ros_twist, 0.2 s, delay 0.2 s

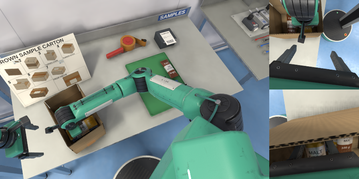R 541 4 99, 0 0 -100, 95 -32 0, 57. L 562 137 301, -20 -31 -93, -85 53 0, 100. Base. Camera 211 74 1051, 22 -41 -88, -81 -58 7

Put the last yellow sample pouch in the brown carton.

right_twist: {linear: {x: 0.007, y: 0.002, z: -0.075}, angular: {x: 0.00, y: 0.00, z: 0.00}}
right_gripper: {position: 0.048}
left_twist: {linear: {x: 0.000, y: 0.000, z: 0.000}, angular: {x: 0.00, y: 0.00, z: 0.00}}
left_gripper: {position: 0.100}
cmd_vel: {linear: {x: 0.000, y: 0.000}, angular: {z: 0.00}}
